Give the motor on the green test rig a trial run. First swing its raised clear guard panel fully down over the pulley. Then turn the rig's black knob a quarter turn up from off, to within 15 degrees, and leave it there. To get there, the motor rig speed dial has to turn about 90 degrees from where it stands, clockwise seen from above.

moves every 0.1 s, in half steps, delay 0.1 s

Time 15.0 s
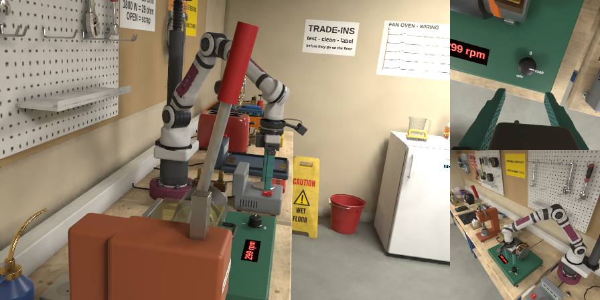C513 R536585516500600500500500600055

hold
hold
hold
hold
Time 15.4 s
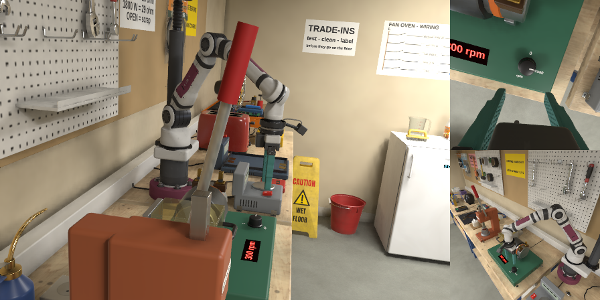C513 R536585515500600500500500600055

hold
hold
hold
hold
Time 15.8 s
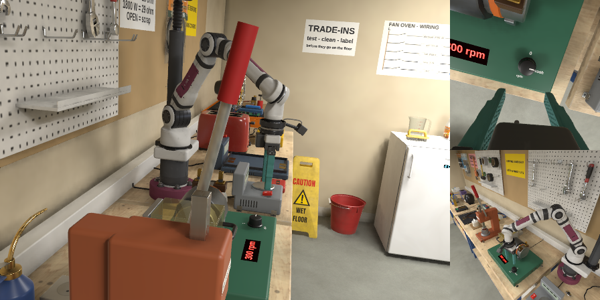C513 R536585515500600500500500600055

hold
hold
hold
hold
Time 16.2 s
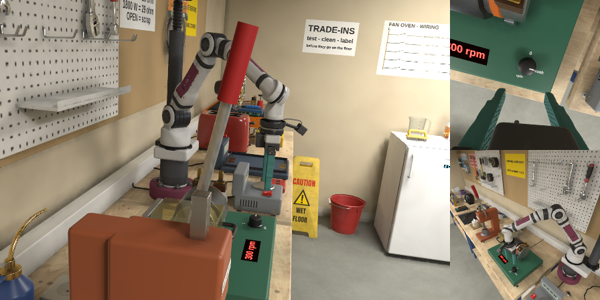C513 R536585515500600500500500600055

hold
hold
hold
hold
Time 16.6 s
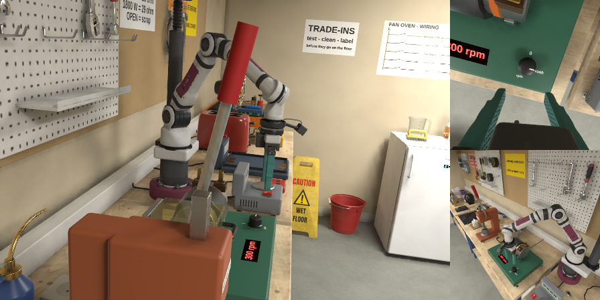C513 R536585515500600500500500600055

hold
hold
hold
hold
